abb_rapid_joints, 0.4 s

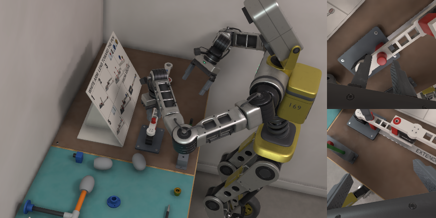R joints 64 22 -62 129 -120 91 -143, 347 38 1026, 29 48 -83, 84 -55 -3, 108. L joints 68 47 -66 103 77 -100 12, 445 214 945, 0 0 -100, -64 -77 0, 34. Torso joints 426. Base. Camera 28 1473 2219, 21 -70 -68, -92 -38 10
T_ROB_R: MoveAbsJ [64.5,21.9,-62.0,129.3,-119.9,90.7,-142.5], vmax, fine, tool0;
T_ROB_R: g_MoveTo 107.8;
T_ROB_L: MoveAbsJ [68.3,46.8,-66.4,103.0,77.3,-100.2,12.0], vmax, fine, tool0;
T_ROB_L: g_MoveTo 34.3;
Set_torso [426.0];
Set_base [0.0,0.0,0.0];

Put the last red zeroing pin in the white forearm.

T_ROB_L: MoveAbsJ [69.1,47.5,-65.1,104.7,78.7,-102.1,16.4], vmax, fine, tool0;
